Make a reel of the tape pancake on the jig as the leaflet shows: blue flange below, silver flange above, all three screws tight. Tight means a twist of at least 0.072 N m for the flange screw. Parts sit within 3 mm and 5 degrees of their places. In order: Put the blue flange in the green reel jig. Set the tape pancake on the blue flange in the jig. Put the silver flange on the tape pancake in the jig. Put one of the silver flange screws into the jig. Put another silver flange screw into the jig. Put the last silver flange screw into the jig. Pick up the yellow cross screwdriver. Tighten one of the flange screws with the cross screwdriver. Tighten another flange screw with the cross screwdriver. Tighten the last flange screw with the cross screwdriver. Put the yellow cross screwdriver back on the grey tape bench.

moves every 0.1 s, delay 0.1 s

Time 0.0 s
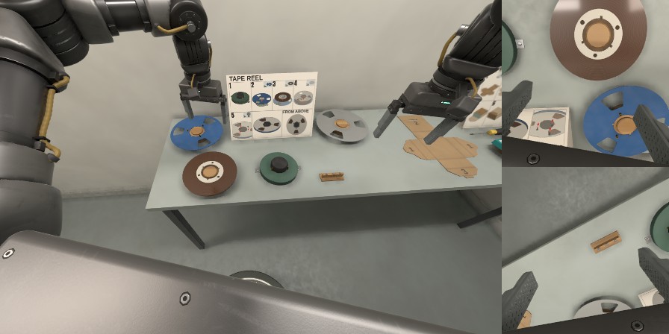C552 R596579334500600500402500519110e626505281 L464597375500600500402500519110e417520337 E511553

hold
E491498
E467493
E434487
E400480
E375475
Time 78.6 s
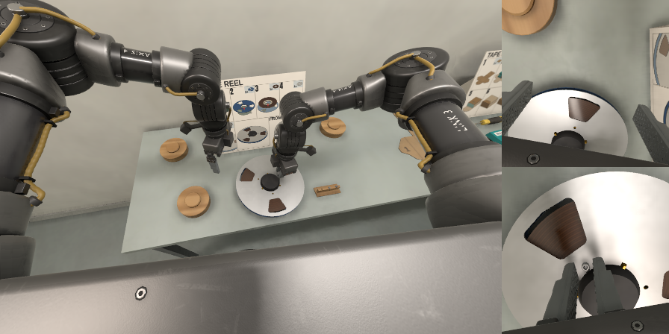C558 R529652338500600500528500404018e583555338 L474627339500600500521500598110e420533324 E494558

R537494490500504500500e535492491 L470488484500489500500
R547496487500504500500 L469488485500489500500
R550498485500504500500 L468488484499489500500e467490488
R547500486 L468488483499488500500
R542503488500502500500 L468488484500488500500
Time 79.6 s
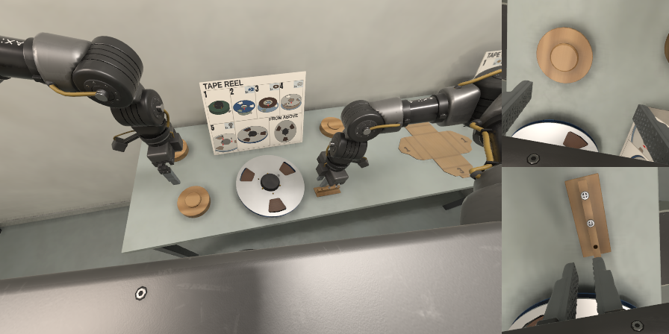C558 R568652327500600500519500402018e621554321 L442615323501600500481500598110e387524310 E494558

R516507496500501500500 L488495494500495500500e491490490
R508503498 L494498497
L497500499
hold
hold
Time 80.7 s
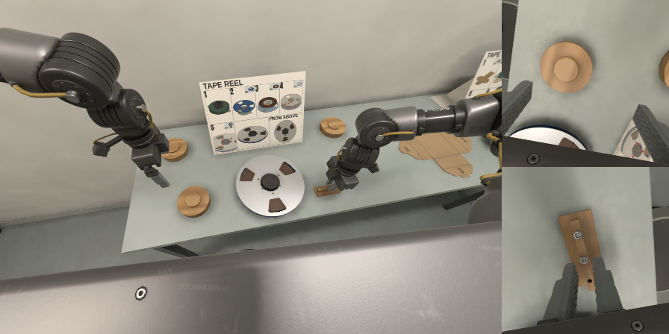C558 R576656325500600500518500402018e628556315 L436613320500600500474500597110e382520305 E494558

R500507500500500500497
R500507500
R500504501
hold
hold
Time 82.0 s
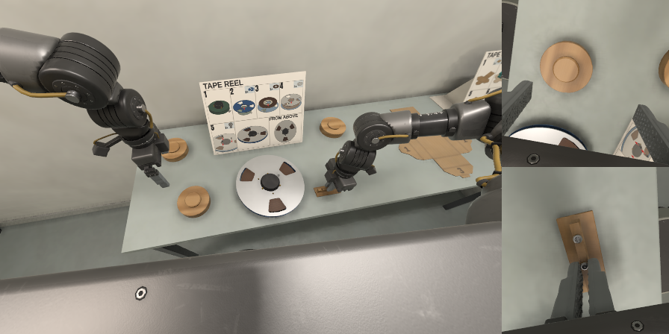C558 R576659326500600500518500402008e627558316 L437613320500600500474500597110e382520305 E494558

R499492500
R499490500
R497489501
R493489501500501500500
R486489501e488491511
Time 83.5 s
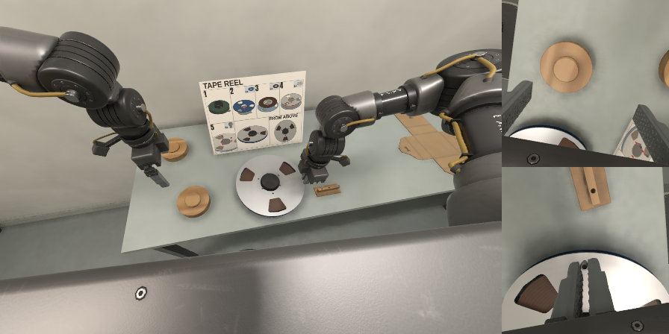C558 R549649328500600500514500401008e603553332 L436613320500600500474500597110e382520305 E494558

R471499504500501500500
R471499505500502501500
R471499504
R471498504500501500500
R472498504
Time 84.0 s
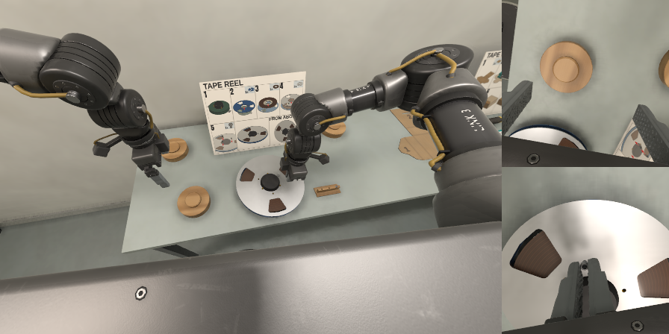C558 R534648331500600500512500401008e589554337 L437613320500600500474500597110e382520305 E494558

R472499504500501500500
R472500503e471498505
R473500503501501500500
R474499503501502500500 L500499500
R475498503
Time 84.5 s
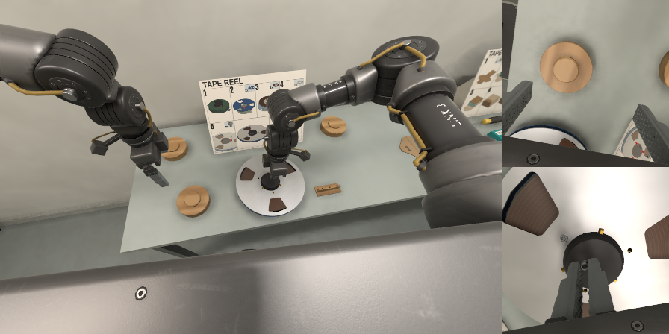C558 R520646333500600500510500401008e573551340 L436612320500600500474500597110e382519305 E494558

R477500502
R480502502
R483505502
R489507501
R494508501500501500500
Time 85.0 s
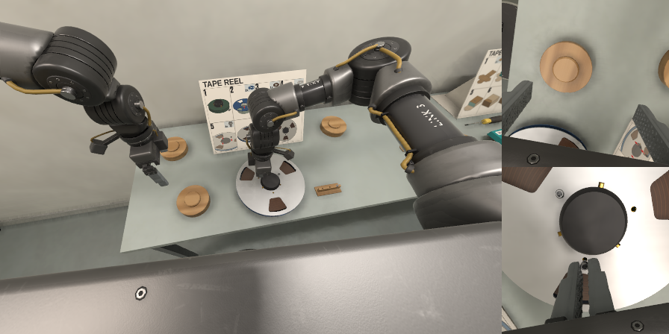C558 R508647334500600500509500400008e563553340 L436611320500600500474500597110e382519305 E494558

R498508500
R500507500
hold
R500501500
hold
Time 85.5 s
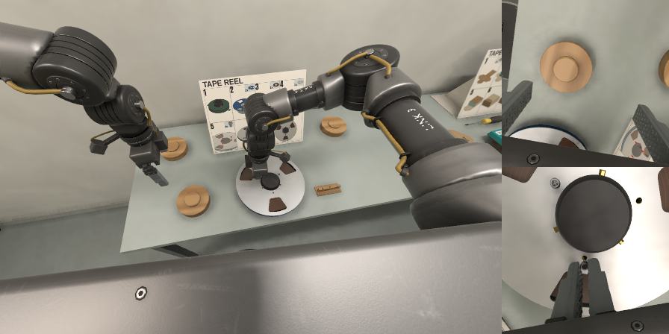C558 R507650334500600500508500400008e561555340 L436611320500600500474500597110e382519305 E494558

hold
R500501500
hold
R501502499
hold
R501502499
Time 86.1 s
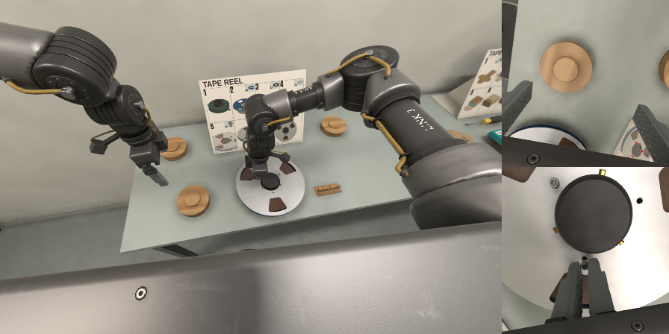C558 R507651334500600500508500400008e561556340 L436611320500600500474500597110e382519305 E494558

R500502500
R500503500
R500503500
R500503500
R500502500
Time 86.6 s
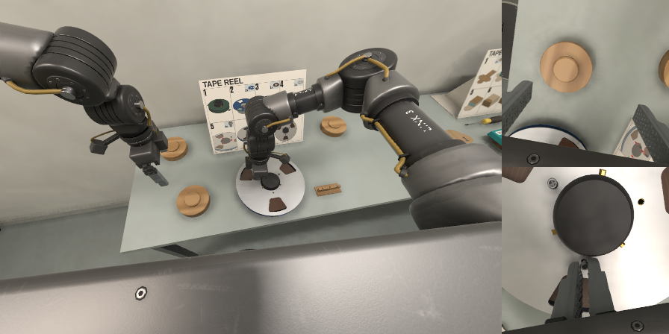C558 R507652334500600500508500400008e561557340 L436611320500600500474500597110e382519305 E494558

R500502500
hold
hold
hold
R500500500500506500500
R500500500500513500500
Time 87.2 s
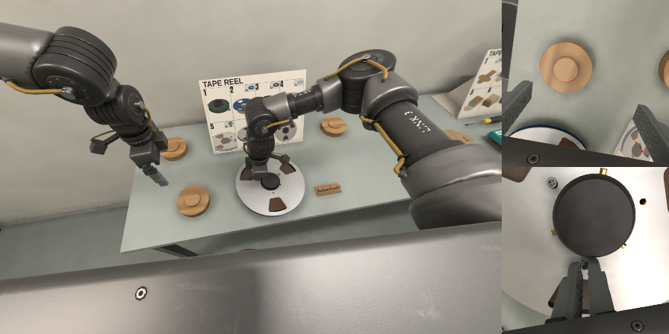C558 R507653334500600500508500400008e561558340 L436611320500600500474500597110e382519305 E494558

R500501500500516500500
R500501501500517500500
R500501501500517500500
R500500501500516500500
R500500501500516500500
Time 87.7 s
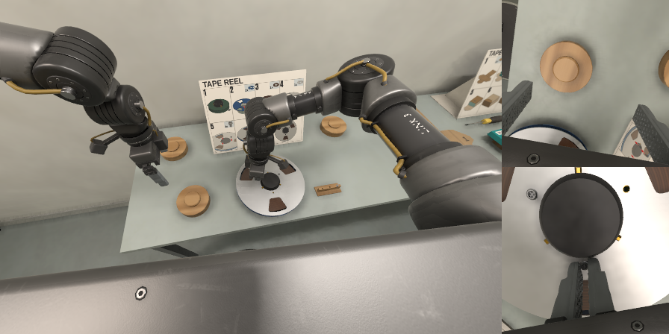C558 R507654334500600500481500402008e561560340 L436611320500600500474500597110e382519305 E494558

R500500501500516500500e499496500
R500500501500517500500e497490501
R500500501500517500500
R500500500500516500500
R500500500500516500500
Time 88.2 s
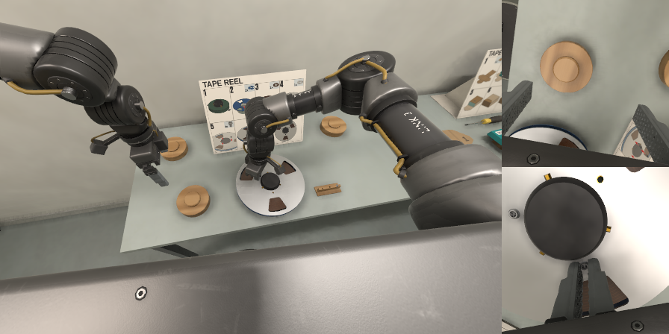C558 R507653335500600500453500412008e561558340 L436611320500600500474500597110e382519305 E494558

R500500500500516501500
R500500500500515500500
R500500500500510500500
hold
hold
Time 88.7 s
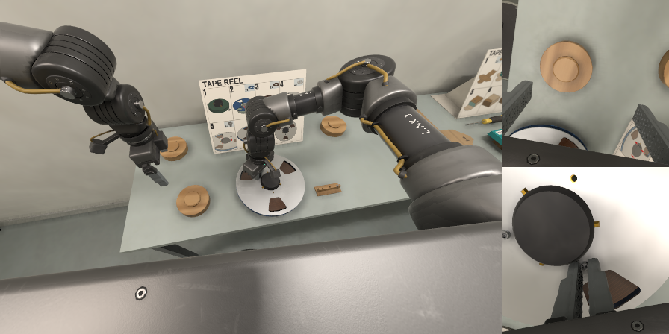C558 R507653335500600500432500427008e562560340 L436611320500600500474500597110e382519304 E494558

R500500500500500500514
R500500500500500500505
hold
hold
hold
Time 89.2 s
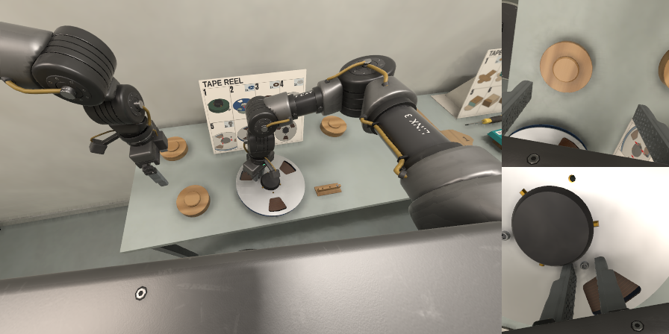C558 R507653335500600500431500427016e562560340 L436611320500600500474500597110e382519304 E494558

hold
hold
hold
R500494500e499491501
R500488500
R500485500501498500500
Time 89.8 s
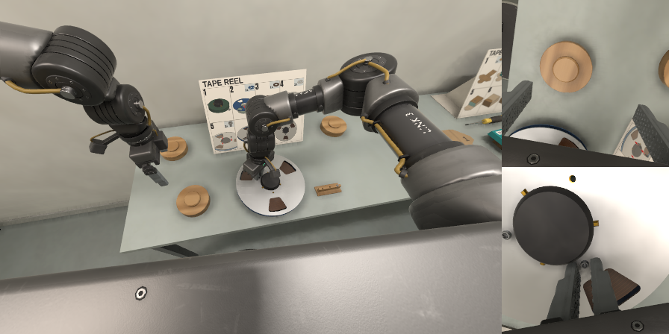C558 R507652335500600500431500427013e562559340 L436611320500600500474500597110e382519304 E494558

R503486500500496500505e502485501
R512488499500491500500
R523490497500487500503
R535494495500484500500
R542496494500482500500
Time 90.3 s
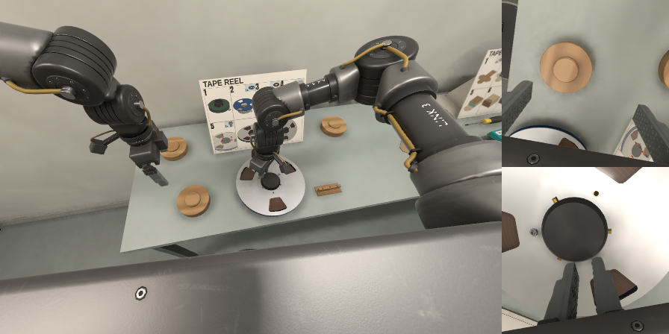C558 R513646334500600500443500418016e567552340 L437611320500600500474500597110e382519304 E494558

R544499494500482500500e540492495
R544499495500483500500
R544500495499484500500
R544501494499485500500
R546502494500484500500
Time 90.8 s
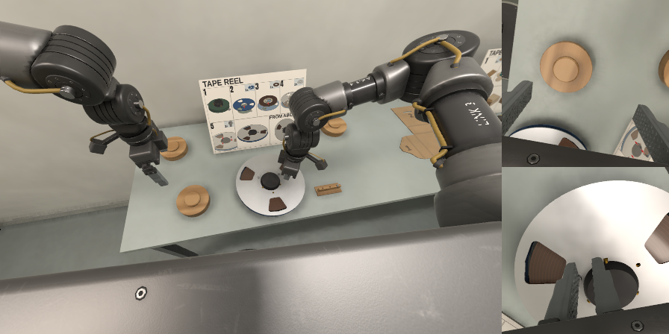C558 R536645331500600500471500404016e588549337 L437611320500600500474500597110e382519304 E494558

R547503495500484500504
R547503495500484499500e544497481
R546503495500484499500
R546502496500484500500
R544504496500485500500
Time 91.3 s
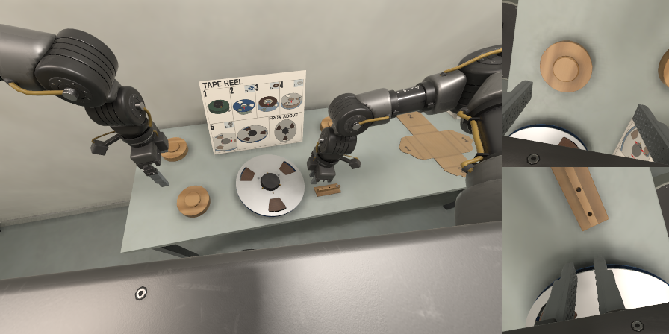C558 R560648329500600500499500400020e611549328 L436612320500600500474500597110e382519305 E494558

R541505496500488500500
R536507496500491499500
R530510498500494499500
R523512499500497500503
R517511500500498500500
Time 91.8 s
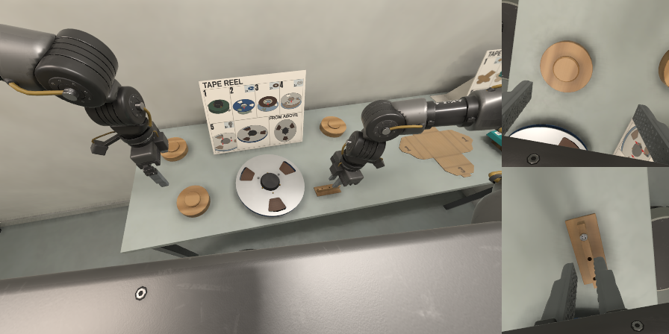C558 R579651327500600500517500401020e629551315 L436612320500600500474500597110e382520305 E494558

R512508499
R506504500500500500495
hold
hold
hold
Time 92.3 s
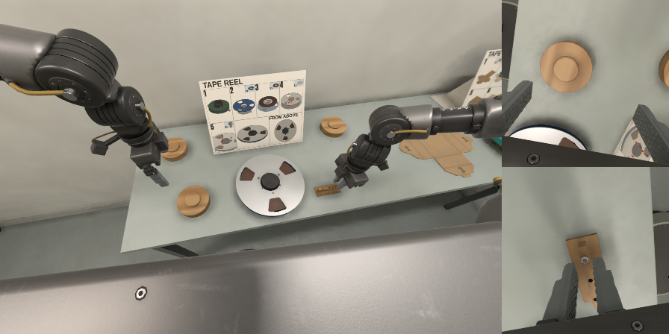C558 R583654327500600500518500402018e633553311 L436612320500600500474500597110e382520305 E494558

hold
hold
R500502499
R500504499500500500503e498499502
R500506500
R501506500501500500497
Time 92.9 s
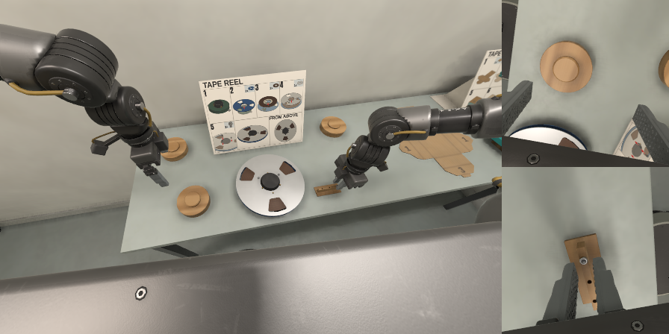C558 R583655327500600499518500402018e632553311 L436612320500600500474500597110e382520305 E494558

R501507499
R500506499
R500503500
hold
hold
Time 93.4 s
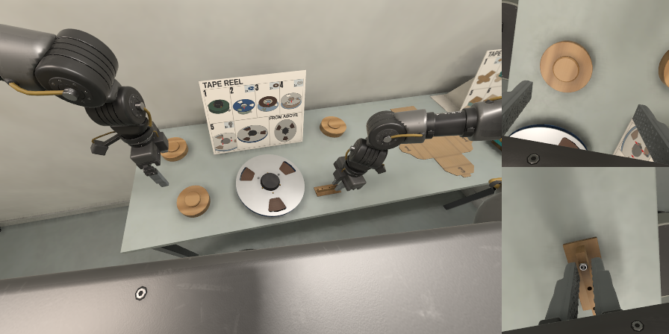C558 R583658327500600500518500402015e632555311 L436612320500600500474500597110e382520305 E494558

R500500500500500500485
hold
R500500499
hold
hold
hold
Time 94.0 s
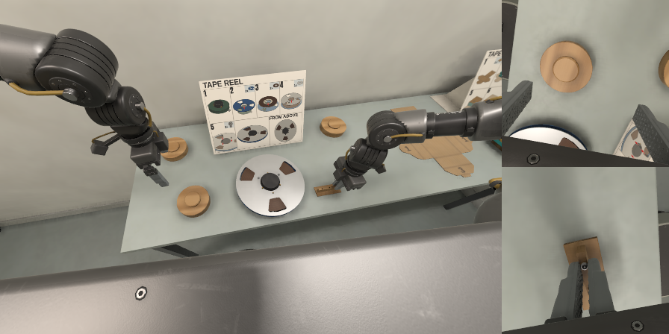C558 R583658327500600500518500402008e632555311 L436612320500600500474500597110e382520305 E494558

R500498500
R500495500
R500492500
R500490500500499500500
R498489499500497500500
R495489498500494500500
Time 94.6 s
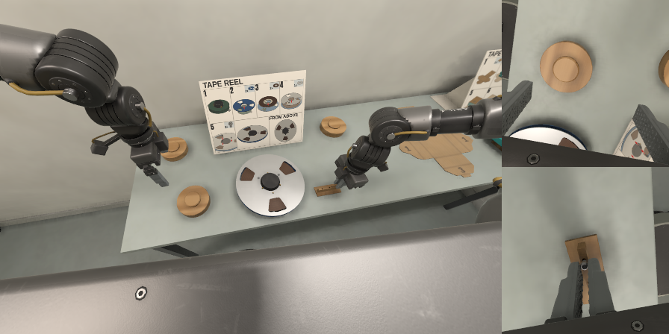C558 R583654327500600500519500402008e633553311 L436612320500600500474500597110e382520305 E494558

R489488497500492499500
R484488496499490499500
R479490495499488500500
R477492494500487500500
R477495494500484500500
